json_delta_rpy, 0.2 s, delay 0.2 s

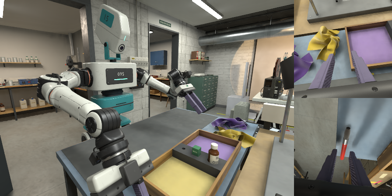R 754 -384 34, 57 -1 -82, 2 100 0, 31. L 593 194 143, 71 0 -71, 0 -100 0, 43. Base. Camera 892 -532 364, -68 70 -20, 72 70 -1

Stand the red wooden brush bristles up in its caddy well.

{"right": {"position": {"x": -0.2, "y": 0.3, "z": -4.2}}}
